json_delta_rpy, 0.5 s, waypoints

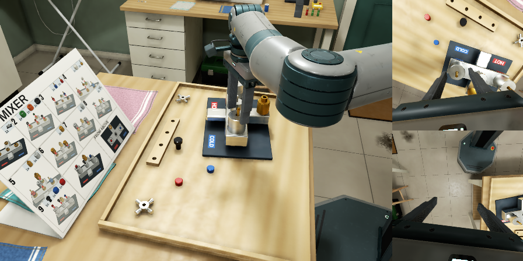R 476 -214 264, 0 0 -100, 0 100 0, 128. L 522 312 133, 0 0 -100, 72 -69 0, 68. Base. Camera 300 1063 687, 33 -71 -63, -91 -42 0

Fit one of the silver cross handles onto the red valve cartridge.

{"right": {"position": {"x": 0.0, "y": -0.3, "z": 0.0}, "rotation": {"roll": 0.0, "pitch": -0.1, "yaw": 0.0}}, "left": {"position": {"x": 75.8, "y": -45.3, "z": 36.3}, "rotation": {"roll": 0.3, "pitch": 0.2, "yaw": -8.9}, "grip": 0.49}}
